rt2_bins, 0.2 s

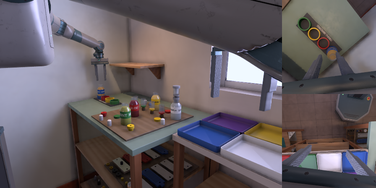R 540 -324 252, 0 0 -100, 0 100 0, 128. L 450 807 170, 0 0 -100, -92 40 0, 50. Base. Camera 133 -619 374, 41 88 -23, 90 -43 -3

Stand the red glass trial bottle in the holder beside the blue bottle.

0 128 128 128 128 128 128 0 133 92 130 128 128 128 154 128 128 128
